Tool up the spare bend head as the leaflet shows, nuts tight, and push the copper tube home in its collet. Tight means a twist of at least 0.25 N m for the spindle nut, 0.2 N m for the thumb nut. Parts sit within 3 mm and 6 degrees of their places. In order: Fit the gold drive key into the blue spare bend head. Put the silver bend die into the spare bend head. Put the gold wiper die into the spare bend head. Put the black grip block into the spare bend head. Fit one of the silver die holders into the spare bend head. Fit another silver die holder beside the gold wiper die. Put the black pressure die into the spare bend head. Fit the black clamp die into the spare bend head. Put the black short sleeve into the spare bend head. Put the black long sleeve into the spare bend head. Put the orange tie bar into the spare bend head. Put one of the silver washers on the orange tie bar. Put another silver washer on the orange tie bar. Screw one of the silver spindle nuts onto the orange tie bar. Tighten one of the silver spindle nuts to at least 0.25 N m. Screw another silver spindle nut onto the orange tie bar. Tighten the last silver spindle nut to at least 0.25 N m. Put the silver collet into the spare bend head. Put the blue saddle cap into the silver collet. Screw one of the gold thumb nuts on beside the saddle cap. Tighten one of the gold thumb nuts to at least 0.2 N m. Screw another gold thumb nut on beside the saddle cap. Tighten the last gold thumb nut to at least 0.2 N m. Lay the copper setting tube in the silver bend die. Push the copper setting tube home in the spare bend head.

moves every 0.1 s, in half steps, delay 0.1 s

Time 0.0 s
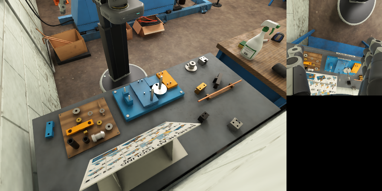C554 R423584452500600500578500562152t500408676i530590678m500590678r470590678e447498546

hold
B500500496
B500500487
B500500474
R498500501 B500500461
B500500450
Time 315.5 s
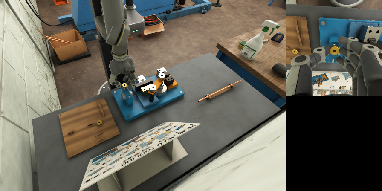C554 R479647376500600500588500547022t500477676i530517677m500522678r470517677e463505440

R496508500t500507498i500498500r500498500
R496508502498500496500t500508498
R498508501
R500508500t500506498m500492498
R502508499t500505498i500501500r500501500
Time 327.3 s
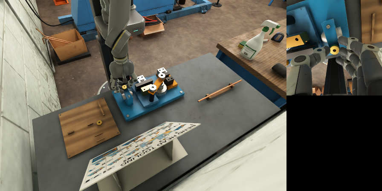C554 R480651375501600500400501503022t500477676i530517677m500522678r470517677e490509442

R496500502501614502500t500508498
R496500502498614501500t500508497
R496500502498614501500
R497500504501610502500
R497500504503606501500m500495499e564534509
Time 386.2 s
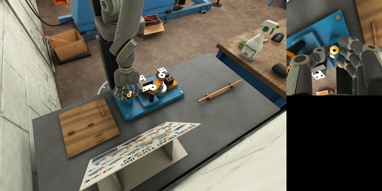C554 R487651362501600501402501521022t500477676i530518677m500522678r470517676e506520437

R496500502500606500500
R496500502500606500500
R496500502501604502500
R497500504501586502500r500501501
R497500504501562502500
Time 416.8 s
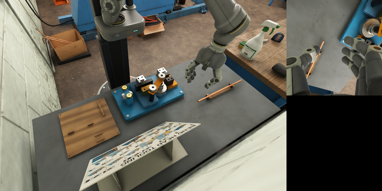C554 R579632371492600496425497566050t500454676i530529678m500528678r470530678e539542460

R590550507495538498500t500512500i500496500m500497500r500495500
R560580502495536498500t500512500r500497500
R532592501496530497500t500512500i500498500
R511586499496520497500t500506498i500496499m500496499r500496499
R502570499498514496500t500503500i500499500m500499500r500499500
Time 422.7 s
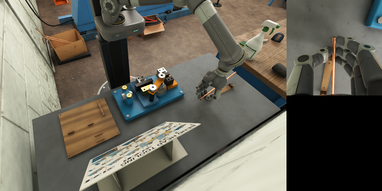C554 R596668377492600495434498575003t500486675i530511678m500512678r470512678e550566459

R524482558506440499500
R526486561508438498500
R525488559506438499500
R524488555506438499500
R522488554506438499500e493474517
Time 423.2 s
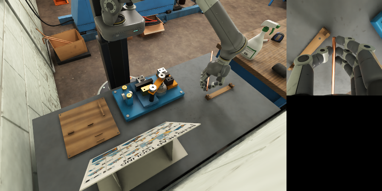C554 R603664393496600497403497524003t500486675i530511678m500512678r470512678e548556466

R520488551505438497500e491472518
R518490551505438497500
R519488549505438497500i500486494r500486494
R518488547505438497500
R519490549504438495500
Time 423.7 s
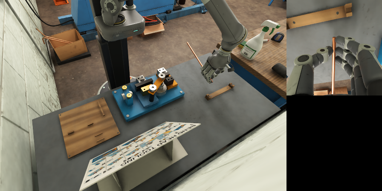C554 R609661408499600500407499463003t500486675i530511678m500512678r470512678e545548470

R520490551504438495500
R520490551503438496500
R519488549503438496500
R519488549503438496500
R519490549502438495500
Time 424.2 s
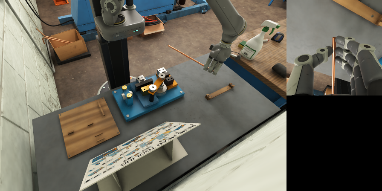C554 R615658422503600502445503416003t500486675i530511678m500512678r470512678e542542471

R521490552502438495500
R522488554500438496500
R523486556499438494500
R524488558499438494500
R524490558497442495500
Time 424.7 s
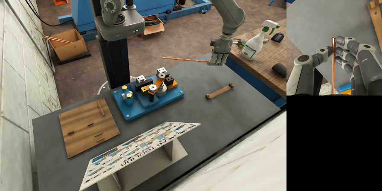C554 R621655438507600504504504400003t500486675i530511678m500512678r470512678e539537472

R522492554498448496500
R515506542498454496500
R509518525498462496500
R504526512501474497500t500523489
R500524504501482497500
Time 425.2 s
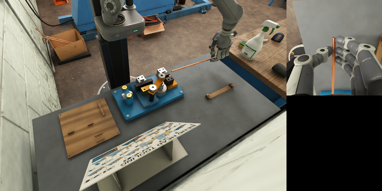C554 R625658448509599506543501410003t500486675i530511678m500512678r470512678e539538472

R500514500
R500504500500498500500
hold
hold
R490500494498502501500
R484500491496504502500
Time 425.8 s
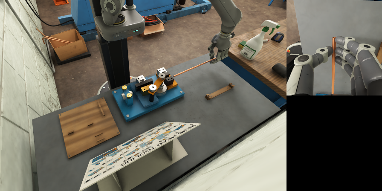C554 R625660447509599506546501411003t500486675i530511678m500512678r470512678e539538471

R487498493
R494498497
R484500491i500486495r500485493
R468500483
R450498474
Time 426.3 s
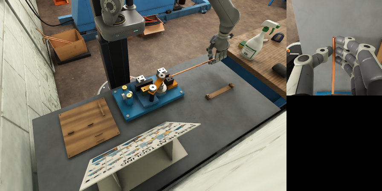C554 R620660445509600504545500411003t500485675i530511678m500512678r470512678e537535470

R437498466501500502500
R427498460
R424498459
R422498460e467468486
R424498459
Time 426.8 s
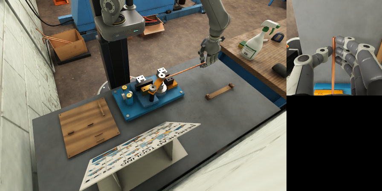C554 R599660434509599505545500411003t500485675i530510678m500512678r470512677e528525465

R425498461
R428500461
R436500464
R446500470
R460500476
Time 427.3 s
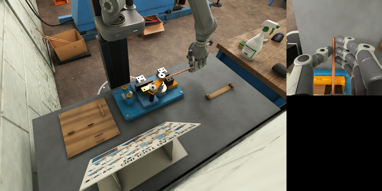C554 R582660424509599505545500411003t500485675i530510678m500512678r470512677e519519459

R472500481
R477498483
R477500483
R476500481
R476498481
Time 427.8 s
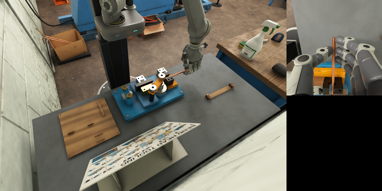C554 R574660419509600505545501411003t500485675i530511678m500512678r470512677e516518456

R475498482
R475500482
R475500484
R475498484
R475498486
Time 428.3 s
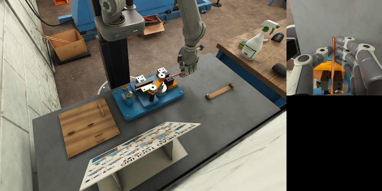C554 R567660414509599505545501411003t500485675i530511678m500512678r470511677e512516453

R473498487
R472500485
R474498484
R472498485t500520490m500487494
R466500482t500523488i500487494r500489495
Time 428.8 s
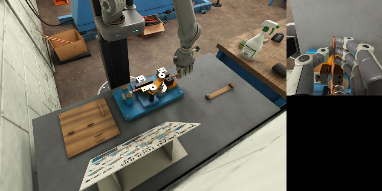C554 R562660411509599505546500411000t500491673i530505676m500509677r470508676e509515451

R482500491m500486495r500497500
R497502499t500517491r500500501
R504500503500500500500i500499500
Ri500499500m500483494r500499500
Rt500516491i500499500r500498500
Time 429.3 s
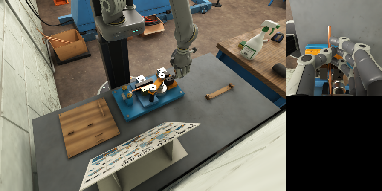C554 R558660409509600505545500411000t500495672i530496672m500512678r470500673e508514450

Ri500499500
Rt500517490i500499500
Ri500499500m500482493
Ri500499500
hold
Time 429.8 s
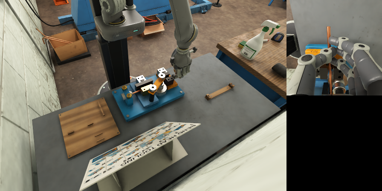C554 R558660409509600505545500411000t500496672i530495672m500512678r470498673e508514450

hold
hold
Rm500481493
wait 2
Rt500514492i500502501m500483494r500501500
Rt500501498i500512504m500494497r500510503
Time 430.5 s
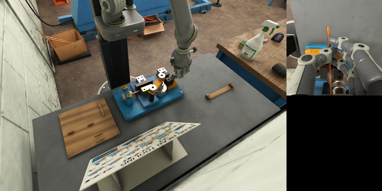C554 R558660409509600505545500411000t500495672i530495673m500512678r470498673e508514450

R506500508500498500500t500485502i500519504m500507499r500520504
R511500517500496500500t500479503i500525504m500511499r500521504
R514500522498494501500i500520503m500512501r500518503
R514502522498494501500t500488502i500513502m500508501
R509510518501496502500
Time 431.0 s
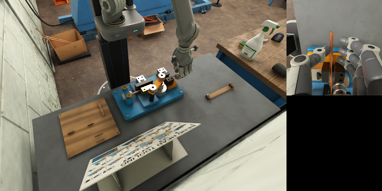C554 R561660414508600504549500413024t500476675i530522678m500523678r470522678e509514453

R505520509
R502520504
R500514500
R500508500
R500502500
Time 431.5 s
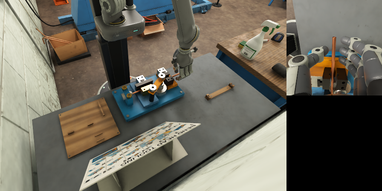C554 R562664415507600505549501413028t500473676i530524678m500524678r470524678e512517451

hold
hold
Rt500505500i500495500m500495500r500495500
hold
Rt500505500i500495500m500495500r500495500
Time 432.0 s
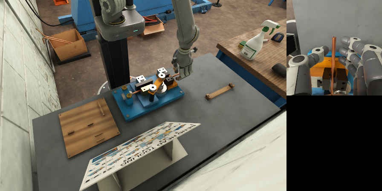C554 R562664415507600505549501413020t500477676i530520678m500520678r470520678e512517451

Rt500505500i500495500m500495500r500495500
Rt500505500i500495500m500495500r500495500
Rt500505500i500495500m500495500r500495500
Rt500505500i500495500m500495500r500495500
Rt500505500i500495500m500495500r500495500
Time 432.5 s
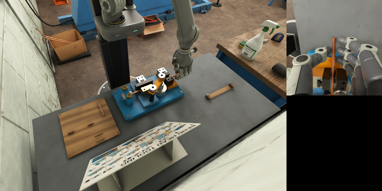C554 R562664415507600505549501413008t500483676i530514678m500514678r470514678e512517451

Rt500500501i500495500m500494500r500495500
Rt500501499i500499499m500499499r500499499
Rt500511495i500495497m500495497r500495497
Rt500521490i500491496m500491496r500491496
Rt500527486i500487494m500487494r500487494
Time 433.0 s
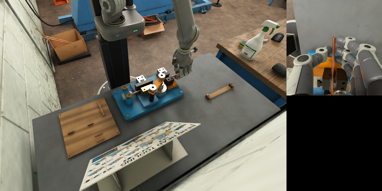C554 R562664415507600505549501413004t500485675i530512678m500512678r470512678e512517451

hold
Rm500486494
Rt500524488
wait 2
Rt500513495i500493498m500493498r500493498
Rt500501500i500499500m500499500r500499500
Rt500499500i500501500m500501500r500501500
R500498500500498500500t500498499i500503499m500503499r500503499
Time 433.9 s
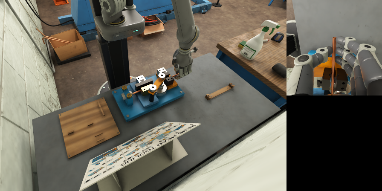C554 R562664415508600505549501413006t500484676i530513678m500513678r470513678e512517451

R500496500t500497499i500504499m500504499r500504499
R500496500t500492500i500509500m500509500r500509500
hold
hold
Rt500498500
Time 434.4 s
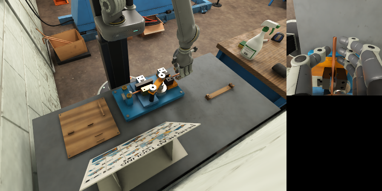C554 R562664415508600505550501413022t500476676i530522678m500522678r470522678e511516451

hold
Rt500504500i500496500m500496500r500496500
Rm500495500
Rt500504500i500496500m500495500r500495500
Rt500504500i500496500m500495500r500495500
Rt500504500i500496500m500495500r500495500
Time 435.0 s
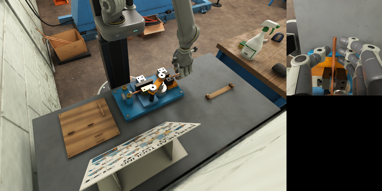C554 R562664415507600505550501413014t500480676i530518678m500517678r470517678e511516451

Rt500504500i500496500m500495500r500495500
Rt500504500i500495500m500495500r500495500
Rt500504500i500496500m500495500r500495500
Rt500499500i500495500m500499500r500500499
Ri500495500r500501499
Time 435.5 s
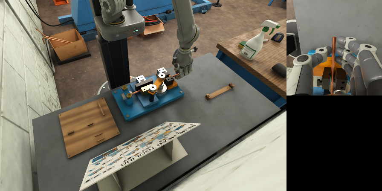C554 R562664415507600505550501413006t500483676i530512678m500512679r470512678e511516451

Ri500498500
Rt500512496i500497498m500493498r500494499
Rt500521491i500492496m500488496r500489497
Rt500527487i500488494m500485494r500485495
Rm500485493r500486494
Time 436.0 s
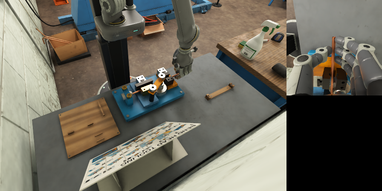C554 R562664415508600505550501413003t500484675i530510678m500511679r470511678e511516451

R500498500i500488495
R504498503500502500500r500486494
R509496504m500485493
R514494506500502500500
R516490505500502500500
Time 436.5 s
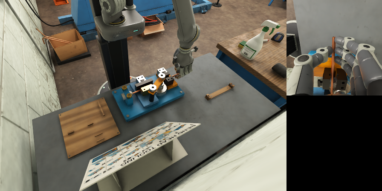C554 R563663416508600505549501413002t500485675i530509677m500511678r470511678e512516452

R513488502500504500500
R509488500
R508490498
R506490499
hold
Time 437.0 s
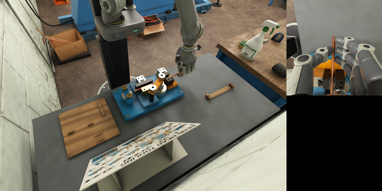C554 R566660416508600505547501412002t500485675i530509677m500511678r470511678e512516454

R500498500498502501500
hold
hold
R500500496
R497500490500498500500
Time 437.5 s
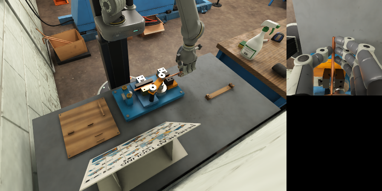C554 R566660416508600505546501411002t500485675i530509677m500511678r470511678e512516454

R496500488i500489495r500485493
R496498488
R494498489
R495500491
hold
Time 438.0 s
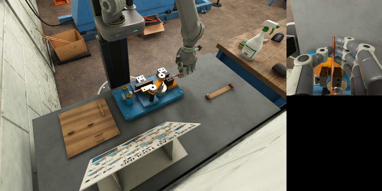C554 R565660412508600505547501412002t500485675i530509677m500511678r470511678e511516452

hold
hold
R498500501
R498500501500498500500
R496500500
R495500498
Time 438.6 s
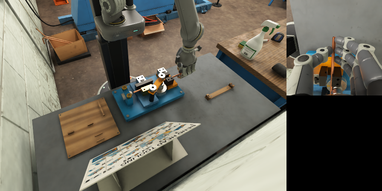C554 R565660413508600505548501412002t500485675i530509677m500511678r470510678e511516452

R494498497
R493498495
R491500496
R490500494
R490498494
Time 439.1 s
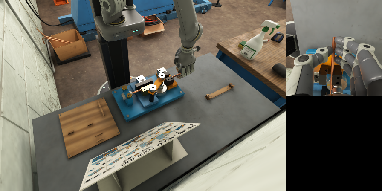C554 R563660412508600505548501412002t500485675i530509677m500511678r470510678e510516451

R490498494
R489500497
R489500497
R490500494i500490496m500484493r500484493
R490500494
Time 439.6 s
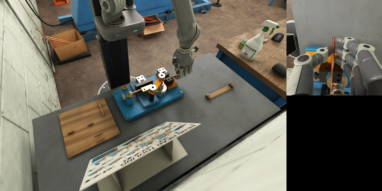C554 R560660410508600505548501412002t500485675i530509677m500511678r470510678e509515450

R490500494
R490498494
R491498496
hold
hold
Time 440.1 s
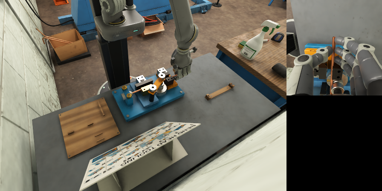C554 R558660409508600505548501412002t500485675i530510677m500511678r470510678e508515450

Rt500523488r500484492
hold
R500500500t500512495i500495498m500492497r500492497
Rt500501500i500499500m500500501r500500501
Rt500499500i500502500m500502500r500502500
Rt500498500i500503500m500503500r500503500
R509500504500498500500t500497499i500504499m500504499r500503499
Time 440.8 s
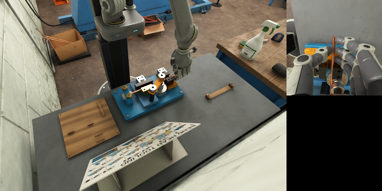C554 R558660409508600505548501412006t500483676i530511678m500512679r470512678e508515450

R524500512t500492499i500510500m500510499r500509499
R541502521t500488500i500513501m500512500r500512500
R552502529t500492500
R553502519m500505500
R547504495t500499500
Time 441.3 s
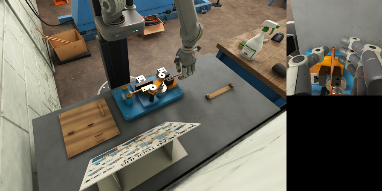C554 R568660414508600505549501413029t500473675i530524678m500525679r470524678e513517452

R529504478
R503504471
R491502478
hold
hold
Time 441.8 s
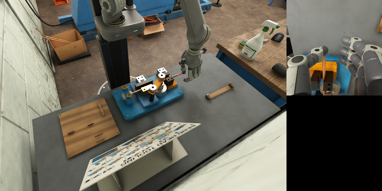C554 R572661409508600505549501413030t500472675i530525678m500526678r470525678e515520450

hold
hold
R496498497
R494498497
R491500496
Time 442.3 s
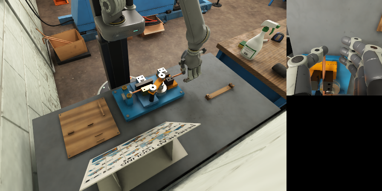C554 R571661409508600505549501413030t500472675i530525678m500526678r470525678e515520449

R491500496500502500500
R491500496
R491500496
R491498496
R493498495
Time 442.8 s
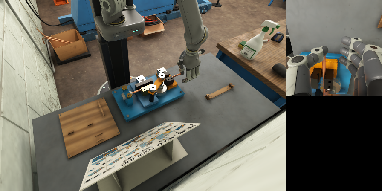C554 R569661407508600505548501412030t500472675i530525678m500526678r470525678e514519449

R493500495
R491500496
R490498494
R490498494
R491500496
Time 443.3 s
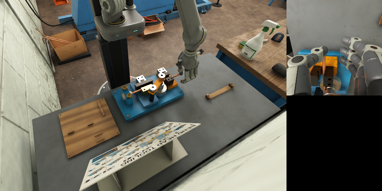C554 R567661406508600505548500412030t500472675i530525678m500526678r470525678e512519448

R491500496
R491500496
R488500495
R500500500
hold
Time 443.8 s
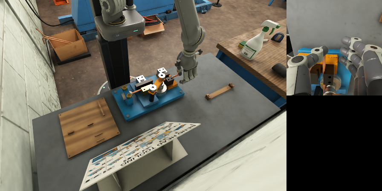C554 R566661406508600505547501412030t500472676i530525678m500526678r470525678e512518448

Rt500500501
hold
hold
hold
R513500507t500497500i500503500m500503500r500503500
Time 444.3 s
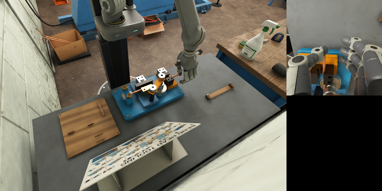C554 R566661406508600505548501412030t500472676i530525678m500526678r470525678e512518448

R525494514t500487500i500512500m500511500r500511500
R532470517t500484500i500515500m500514500r500515500
R532444517t500488500
R528422515t500494499m500506500
R524410512r500502500
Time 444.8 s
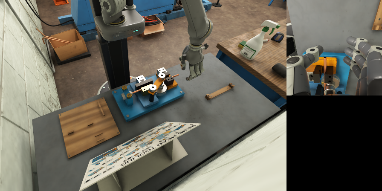C554 R573649410508600505548500412058t500458676i530540678m500539678r470540678e511515454

R521410509
R516416509
R514426509
R511440508
R510456506
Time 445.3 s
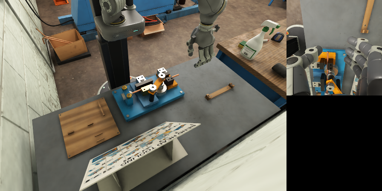C554 R578627412509600505548500412060t500457676i530541678m500540678r470540678e504509460

R508470503
R504484500
hold
hold
hold
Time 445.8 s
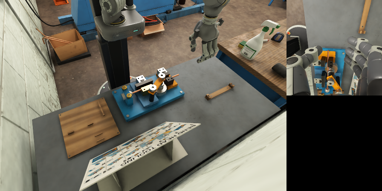C554 R579623413508600505548501412060t500457676i530541678m500540678r470540678e503508461

hold
R500500500
hold
hold
hold
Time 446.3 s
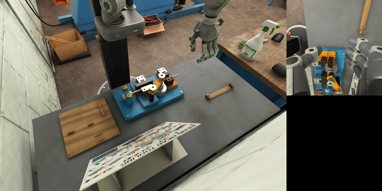C554 R579623413508600505548501412060t500457676i530541678m500540678r470540678e503508461

done
